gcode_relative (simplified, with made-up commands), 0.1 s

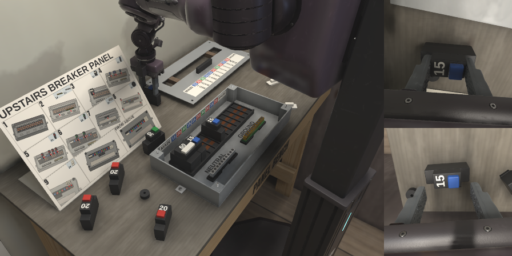R 295 -516 923, 0 0 -100, 96 26 0, 60. L 584 66 879, 0 0 -100, -96 -27 0, 43. Base. Camera -269 659 1572, 55 -52 -65, -69 -72 -1

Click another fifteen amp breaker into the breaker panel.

T2 G91 G1 X-2.0 Y0.7 Z6.9 A0.0 B0.0 C0.0 S33.6
